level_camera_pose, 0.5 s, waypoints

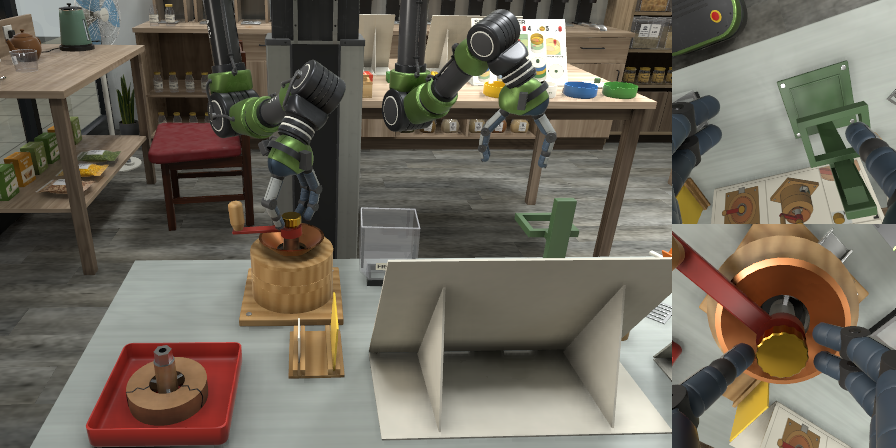R -75 438 958, 0 100 1, 67 -1 75, 42, tips 0 -30 146, 12 29 147, -12 29 147. L 356 357 1078, -1 100 0, 94 1 -35, 92, tips 0 55 146, 12 -54 147, -12 -54 147. Base. Camera 1356, 1 43 90, 100 -1 0
R481610490500600501567499575042t500500500i500500500m500500500 L589589519499600500594501465092t500500500i500500500m500500500 B500500500

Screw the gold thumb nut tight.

R481609489501600500482500598042
